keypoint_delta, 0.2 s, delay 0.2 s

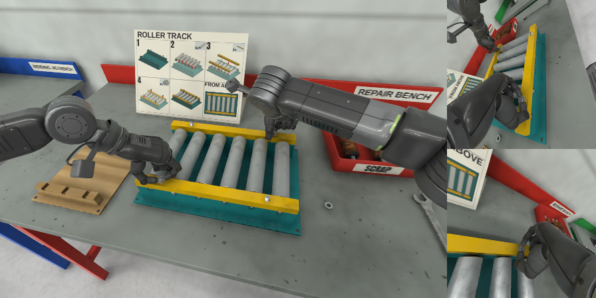R 134 398 461, 0 100 0, 59 0 81, 5, tips 17 32 106, 18 60 108, 7 45 63, -10 42 56, -22 42 51. L -159 399 305, 0 100 -1, -95 0 -31, 5, tips 18 -32 107, 18 -60 108, 6 -45 63, -10 -43 56, -22 -42 51. Base. Camera 469, -2 70 71, 100 3 0

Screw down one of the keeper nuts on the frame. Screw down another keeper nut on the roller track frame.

R496500499499500509504500487t501504497i501493496m500500500r500500501l500500500 L501500500506501511497501490t500495497i501506497m500500500r500500500l501500500
